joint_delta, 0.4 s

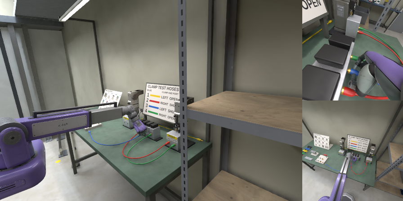R joints -17 82 219 -30 -76 124, 794 138 35, 36 20 -91, -3 -97 -22, 0, tips 13 36 104, 19 59 103, 7 33 70, -8 29 63, -17 31 56. Torso joints 683. Base. Camera 224 -861 586, 53 82 -24, 83 -55 -6

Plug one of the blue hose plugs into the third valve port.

R499501514498486522500t507521485i504481486m500500500r499501499l501500501 B500500500
